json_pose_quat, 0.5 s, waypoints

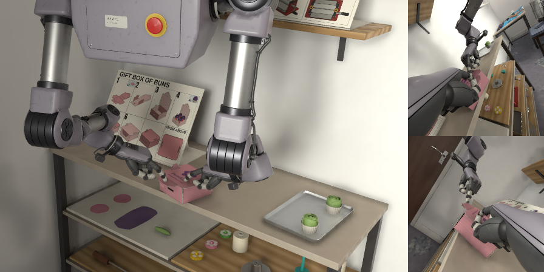R 291 -67 38, 14 40 -91, 31 85 42, 0, tips 32 78 94, 27 112 121, 5 40 64, -11 38 58, -27 36 55. L 254 110 59, 16 -21 -96, -32 91 -25, 0, tips 33 -78 95, 26 -110 121, 5 -40 63, -11 -38 58, -27 -36 55. Base. Camera -1046 -421 764, 90 24 -36, 28 -96 4
{"right": {"position": [0.291, -0.067, 0.038], "rotation": [0.037, 0.171, 0.961, 0.214], "gripper": 0.000, "thumb": [0.032, 0.078, 0.094], "index": [0.027, 0.112, 0.121], "middle": [0.005, 0.040, 0.064], "ring": [-0.011, 0.038, 0.058], "little": [-0.027, 0.036, 0.055]}, "left": {"position": [0.254, 0.110, 0.059], "rotation": [0.064, -0.172, 0.976, -0.118], "gripper": 0.000, "thumb": [0.033, -0.078, 0.095], "index": [0.026, -0.110, 0.121], "middle": [0.005, -0.040, 0.063], "ring": [-0.011, -0.038, 0.058], "little": [-0.027, -0.036, 0.055]}, "base": [0.000, 0.000, 0.000]}

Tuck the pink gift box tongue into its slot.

{"right": {"position": [0.290, -0.066, 0.035], "rotation": [0.035, 0.172, 0.963, 0.206], "thumb": [0.032, 0.078, 0.095], "index": [0.026, 0.102, 0.124], "little": [-0.027, 0.037, 0.055]}, "left": {"position": [0.260, 0.110, 0.032], "rotation": [0.090, -0.170, 0.973, -0.127], "thumb": [0.033, -0.079, 0.095], "ring": [-0.012, -0.037, 0.059]}}
